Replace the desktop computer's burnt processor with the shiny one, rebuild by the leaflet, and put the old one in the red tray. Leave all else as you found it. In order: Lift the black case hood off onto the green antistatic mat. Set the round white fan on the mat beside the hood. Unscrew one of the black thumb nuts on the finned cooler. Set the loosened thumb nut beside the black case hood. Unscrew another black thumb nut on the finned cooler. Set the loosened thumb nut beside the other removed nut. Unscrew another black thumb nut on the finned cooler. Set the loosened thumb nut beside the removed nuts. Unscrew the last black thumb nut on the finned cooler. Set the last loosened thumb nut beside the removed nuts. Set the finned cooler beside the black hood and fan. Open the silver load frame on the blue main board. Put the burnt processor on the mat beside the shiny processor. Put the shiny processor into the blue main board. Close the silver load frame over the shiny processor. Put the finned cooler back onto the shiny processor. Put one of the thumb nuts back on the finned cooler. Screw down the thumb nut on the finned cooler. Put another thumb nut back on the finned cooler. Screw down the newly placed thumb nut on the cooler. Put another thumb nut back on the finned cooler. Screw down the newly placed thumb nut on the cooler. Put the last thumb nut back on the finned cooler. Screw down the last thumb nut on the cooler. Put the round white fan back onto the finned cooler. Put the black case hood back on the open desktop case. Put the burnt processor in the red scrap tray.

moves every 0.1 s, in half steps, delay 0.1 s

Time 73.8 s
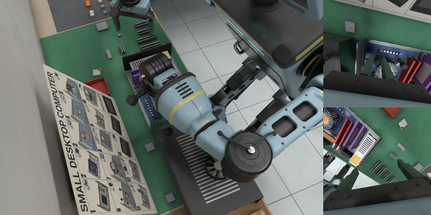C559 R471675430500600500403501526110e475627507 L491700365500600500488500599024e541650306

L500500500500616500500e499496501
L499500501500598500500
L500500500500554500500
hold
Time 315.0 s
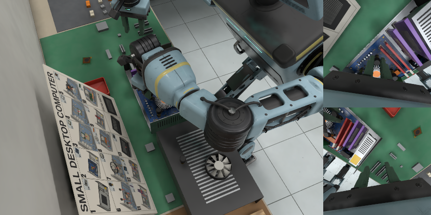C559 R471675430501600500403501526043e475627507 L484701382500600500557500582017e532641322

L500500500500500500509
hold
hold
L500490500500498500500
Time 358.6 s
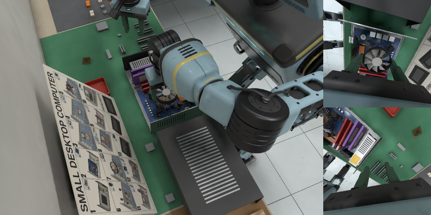C559 R471675430501600500403501526043e475627507 L497694377501600500407501463073e539623315

L500536500
hold
hold
L500500500
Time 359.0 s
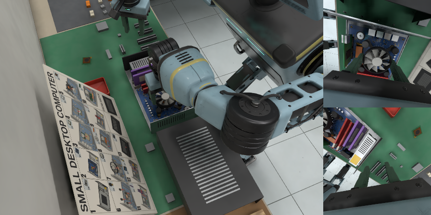C559 R471675430501600500403501526043e475627507 L497699377500600500407500463073e539625315

hold
L500504500
L499508499e499496504
L499510499e499496504
L499508501e499502501
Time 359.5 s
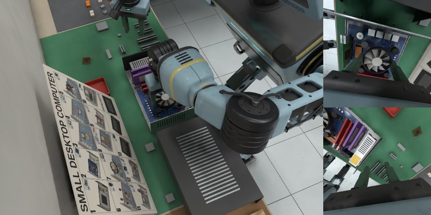C559 R471675430501600500403501526043e475627507 L497700377500600500407500463073e538625315

L499508501
L500508500
L500508500
hold
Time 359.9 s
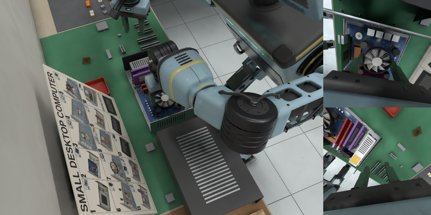C559 R471675430501600500403501526043e475627507 L497701377500600500407500463073e538626315

hold
hold
L500500500
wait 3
R500500500500500500540 L500500500500500500514
R500500500500500500540 L500500500500500500513
R500500500500500500540
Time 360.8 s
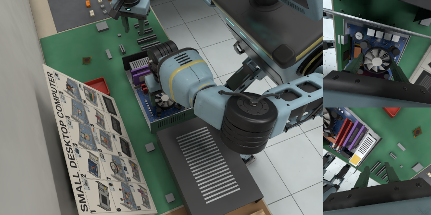C559 R471675430501600500403501526051e475627507 L497701377500600500407500463087e538626315

R500500500500500500540
R500500500500500500537
hold
hold
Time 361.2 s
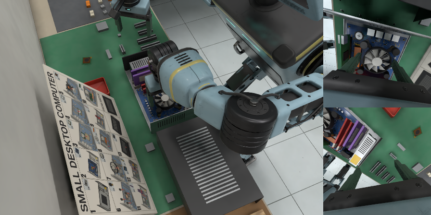C559 R471675430501600500403501526109e475627507 L497701377500600500407500463086e538626315

hold
R507502490500498500500 L500492500
R524504462503490500500 L500474500
R540506434504482501500 L503452497
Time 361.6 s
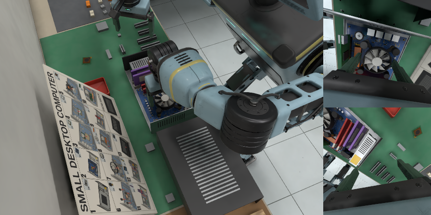C559 R472676428501600500403501524110e473626503 L497700377500600500407500463086e539625315

R551506417504478501500e468468407 L509430484499500499500
R556506411506478500500e471468395 L519428464496500499500
R558506412506478500500e477474385 L534450436496500499500
R558508409503476500500e486478385 L546474413496500499500
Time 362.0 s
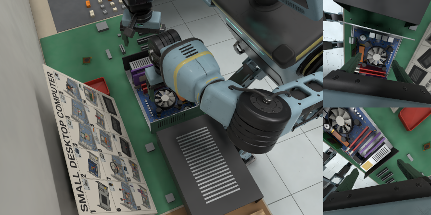C559 R483677411500600505400500509110e467620480 L500686372500600498407499463086e545617309

R556506408503476500500 L552488401497500497500
R558504409506478500500 L553492400497500497500e577492429
R556504411506478500500 L552498401497500497500
R555504409503476500500e520492386 L552498401496500499500
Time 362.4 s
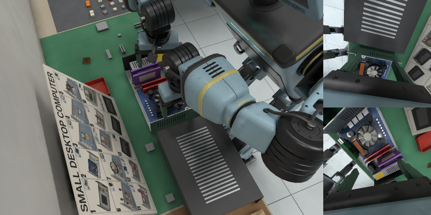C559 R496678391499600509400500492110e467617454 L511684351501600496407500463086e562616293

R555506409503476500500e528494388 L552498401494500497500
R556508411504478501500e535500389 L553496400
R556510414504478501500e540510393 L553496402497500497500
R552508418503478500500e543510404 L553494402496500499500
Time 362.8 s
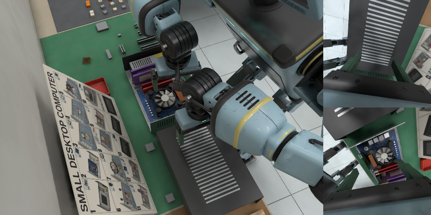C559 R508680372497599512403500475110e474617431 L522683329503600494407500463086e581619282

R545506430503480500500e543506423 L554494401494500497500
R533504452503486500500 L553494402
R516502477 L552494404494500497500
R504500493 L550494405e584522487
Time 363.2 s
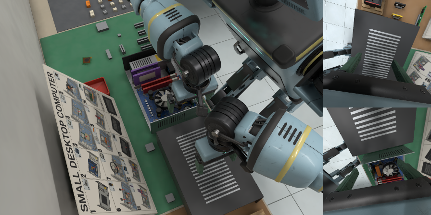C559 R516681359495599514407501463110e481618418 L534682308504600491407500463086e601624276

L552496407494500497500e582520493
L552496410
L543498420
R500500500 L531496439496500499500
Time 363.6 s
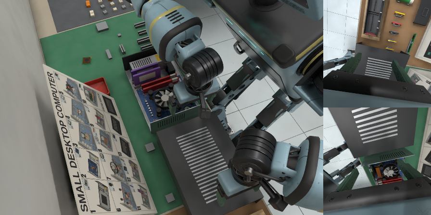C559 R516681359496599514407501463110e481618418 L545681289505599488407500463086e618630275

L514498470
hold
hold
L500500500
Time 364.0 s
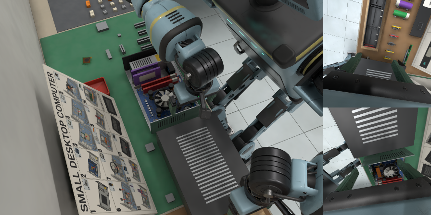C559 R516681359496599514407501463110e481618418 L547681283505599487407500463086e620631275

L500500500500498500524
L500500500
hold
hold
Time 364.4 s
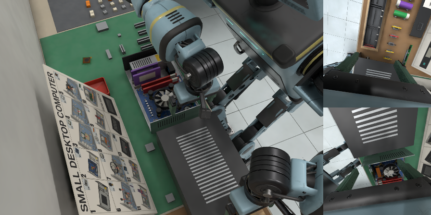C559 R516681359496599514407501463110e481618418 L547681283505599487407500463110e620631275

R501510499 L499510501
R501534496 L497534503
R501552496 L496552504
R501552496 L496552504
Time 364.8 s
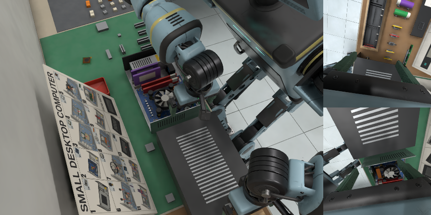C559 R517686358495599514407501463110e481622417 L547685283505599487407500463110e619633275

R501542496 L497542503
R501534499 L499534504e494500500
R501526499e501508496 L497528503500502500500e496500499
R501514499 L499514501
